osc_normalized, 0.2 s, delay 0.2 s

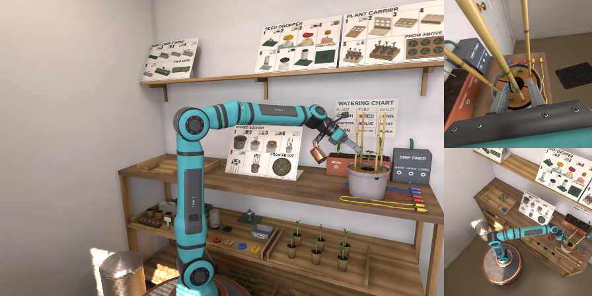R 518 -564 216, 15 -77 -61, -98 -20 0, 35. Base. Camera -769 -604 501, 86 46 -22, 47 -88 -5

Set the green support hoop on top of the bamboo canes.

[-0.034, 0.187, 0.121, 0.021, 0.005, -0.001, 0.35, 0.000, 0.000, 0.000]
